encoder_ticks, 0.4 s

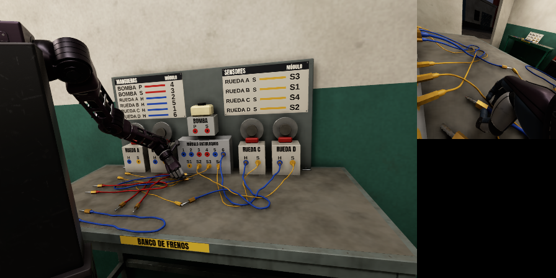R joints 50 11 106 44 -113 -68 152, 288 -518 17, -6 -44 -90, -99 14 0, 10, tips 14 23 90, 15 56 92, 5 37 62, -8 34 55, -18 33 50. Torso joints 884. Base. Camera -688 -198 423, 88 -41 -22, -44 -90 -7
2615,2175,3250,2553,767,1275,3773,10,14,23,90,15,56,92,5,37,62,-8,34,55,-18,33,50,884,0,0,2048

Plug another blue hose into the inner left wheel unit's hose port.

2613,2139,3245,2623,776,1332,3700,11,14,24,91,14,55,92,5,36,62,-8,34,55,-18,33,50,884,0,0,2048
